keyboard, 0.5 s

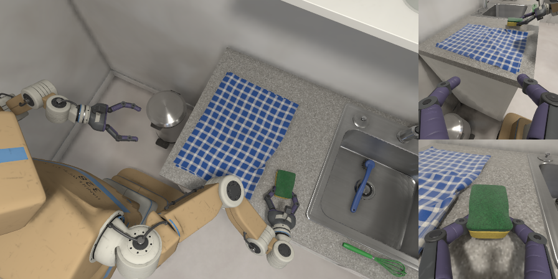R 277 1013 113, 22 48 85, 97 0 -26, 39, tips 0 -28 146, 0 27 147. L -242 900 331, 88 47 -1, -2 0 -100, 92, tips 0 55 146, 0 -54 147. Camera 1956, 1 96 29, 100 -1 0

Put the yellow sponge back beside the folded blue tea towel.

R> a1 f12 s1 x14 thumb 0 -4 2 index 0 5 2
